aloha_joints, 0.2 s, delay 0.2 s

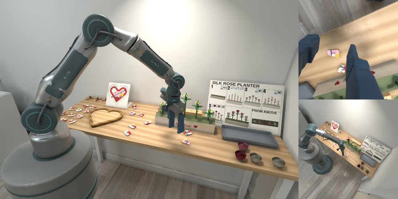R joints 61 35 97 0 49 -18, 311 -499 125, 0 0 -100, 67 74 0, 57. Torso joints 156. Base. Camera -400 -583 600, 87 25 -41, 27 -96 -2
[1.057, 0.604, 1.690, -0.002, 0.847, -0.317, 0.63, 0.156, 0.000, 0.000, 0.000]

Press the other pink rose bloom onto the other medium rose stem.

[1.058, 0.616, 1.699, -0.014, 0.828, -0.335, 0.63, 0.156, 0.000, 0.000, 0.000]
